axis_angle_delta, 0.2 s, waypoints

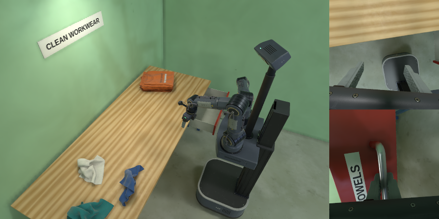R 190 -473 684, 91 1 -41, -41 0 -91, 12. L 389 180 1091, 17 -5 -98, -26 -97 0, 80. Base. Camera 95 1198 2184, 31 -67 -68, -91 -41 -1

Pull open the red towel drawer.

right position: -2.2 -0.1 0.0; rotation: -0.93 0.26 -0.25 0.5; gripper: 0.9
left position: 0.0 0.0 0.0
base: 0.0 0.0 0.0
